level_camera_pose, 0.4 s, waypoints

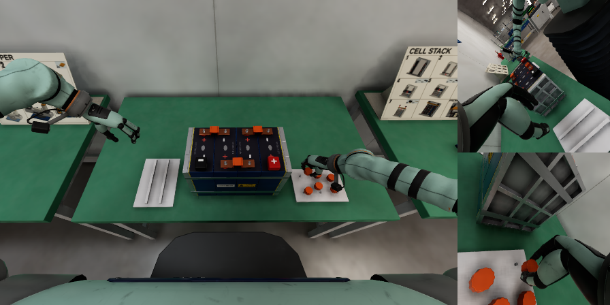R 306 645 326, 0 100 0, -65 0 76, 12, tips 13 22 104, 12 57 105, 5 37 58. L -293 420 314, 0 100 0, -100 0 -1, 38, tips 13 -14 104, 18 -65 105, 3 -65 105. Base. Head 0 54. Camera 702, 0 84 54, 100 0 0
R576661332500600500435500576012t500500500i500500500m500500500 L427605329500600500400500499038t500500500i500500500m500500500 B500500500 E500500

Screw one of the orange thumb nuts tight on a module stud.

R575637332500600500435500576000t501516495i502484495m500500497 L427605328500600500400500499038
